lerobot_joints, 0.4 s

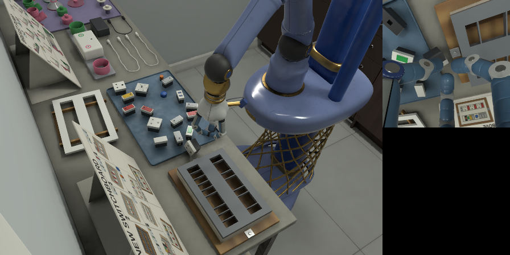R joints -21 20 -6 112 2 49 -28, 461 111 129, 0 -1 -100, 75 66 0, 11, tips 0 -13 142, 12 8 140, -11 8 140. Torso joints 523. Base. Camera 891 677 927, -36 -57 -74, -87 49 5
{"j1.pos": -20.5, "j2.pos": 20.0, "j3.pos": -5.6, "j4.pos": 111.5, "j5.pos": 1.9, "j6.pos": 48.6, "j7.pos": -27.5, "grip.pos": 8, "thumb_x.pos": 0.0, "thumb_y.pos": -12.9, "thumb_z.pos": 141.6, "index_x.pos": 12.1, "index_y.pos": 8.3, "index_z.pos": 140.3, "middle_x.pos": -10.9, "middle_y.pos": 8.0, "middle_z.pos": 139.6, "t1.pos": 522.6, "forward.pos": 0.0, "left.pos": 0.0, "turn_left.pos": 0.0}

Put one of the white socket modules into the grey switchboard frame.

{"j1.pos": -19.4, "j2.pos": 19.6, "j3.pos": -6.1, "j4.pos": 111.9, "j5.pos": 2.1, "j6.pos": 48.6, "j7.pos": -31.2, "grip.pos": 14, "thumb_x.pos": 0.0, "thumb_y.pos": -15.8, "thumb_z.pos": 146.3, "index_x.pos": 17.2, "index_y.pos": 9.8, "index_z.pos": 146.2, "middle_x.pos": -15.9, "middle_y.pos": 9.7, "middle_z.pos": 146.0, "t1.pos": 522.5, "forward.pos": 0.0, "left.pos": -0.3, "turn_left.pos": 0.0}
